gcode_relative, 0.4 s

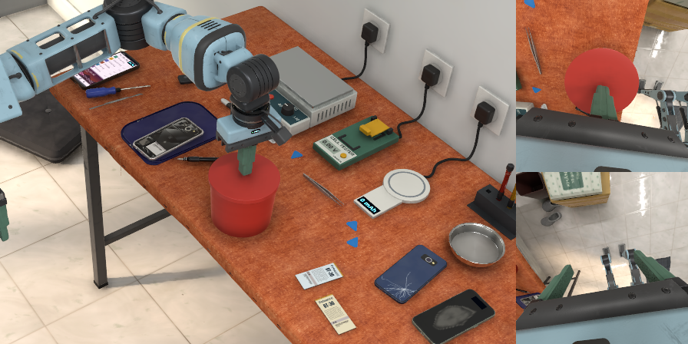R 423 86 1030, 0 0 -100, 0 -100 0, 110. L 375 643 876, 0 0 -100, -14 -99 0, 0. Camera 1312 -141 1971, -56 49 -67, 61 79 7

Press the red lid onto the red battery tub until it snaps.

T2 G91 G1 X0.2 Y0.0 Z-4.1
